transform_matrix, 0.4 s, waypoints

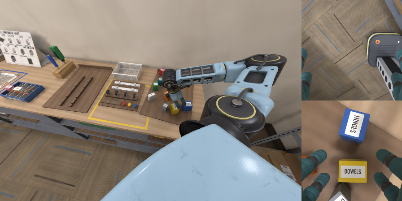R 275 -429 898, -19 -38 -91, -90 44 0, 64, tips 18 -40 131, 19 40 131, -19 40 131, -19 -40 131. L 378 426 1142, 0 0 -100, 0 -100 0, 112, tips 19 66 131, 19 -66 131, -19 -66 131, -19 66 131. Base. Head -41 53. Camera 108 -49 1400, 45 -40 -80, -66 -75 0
right matrix: -0.395 -0.900 -0.186 0.275 -0.816 0.437 -0.378 -0.429 0.421 0.003 -0.907 0.898; gripper: 0.064; thumb: 0.018 -0.040 0.131; index: 0.019 0.040 0.131; middle: -0.019 0.040 0.131; ring: -0.019 -0.040 0.131
left matrix: 1.000 -0.001 -0.002 0.378 -0.001 -1.000 -0.001 0.426 -0.002 0.001 -1.000 1.142; gripper: 0.112; thumb: 0.019 0.066 0.131; index: 0.019 -0.066 0.131; middle: -0.019 -0.066 0.131; ring: -0.019 0.066 0.131
base: 0.000 0.000 0.000
head: -0.724 0.921

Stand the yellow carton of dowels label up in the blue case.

right matrix: -0.415 -0.888 -0.197 0.274 -0.806 0.459 -0.373 -0.428 0.422 0.004 -0.907 0.852; thumb: 0.018 -0.041 0.131; middle: -0.019 0.041 0.131; ring: -0.019 -0.041 0.131
left matrix: 1.000 -0.001 -0.001 0.377 -0.001 -1.000 0.000 0.426 -0.001 0.000 -1.000 1.142
head: -0.721 0.920
